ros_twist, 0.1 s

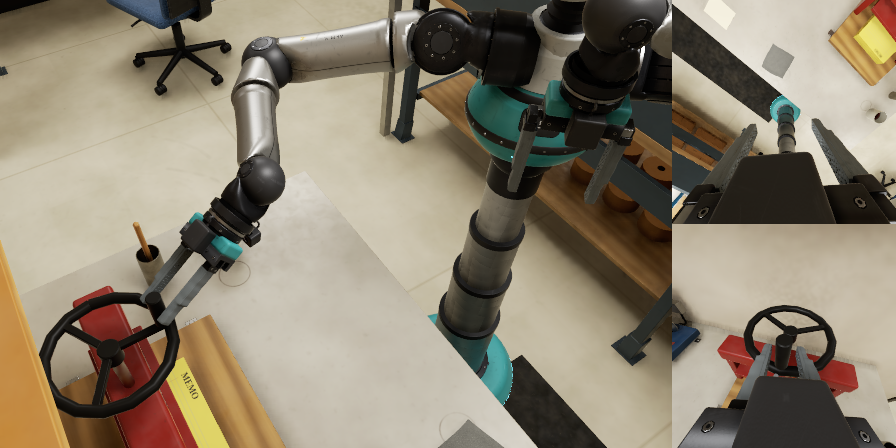R 501 -504 1278, 72 -49 -50, -56 -83 0, 35. L 339 -14 1471, 0 0 -100, 0 -100 0, 80. Camera 879 -161 1988, -63 -14 -77, -22 97 0

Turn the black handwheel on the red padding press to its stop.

right_twist: {linear: {x: 0.000, y: 0.000, z: 0.000}, angular: {x: 0.00, y: 0.00, z: 0.00}}
right_gripper: {position: 0.032}
left_twist: {linear: {x: 0.000, y: 0.000, z: 0.000}, angular: {x: 0.00, y: 0.00, z: 0.00}}
left_gripper: {position: 0.080}
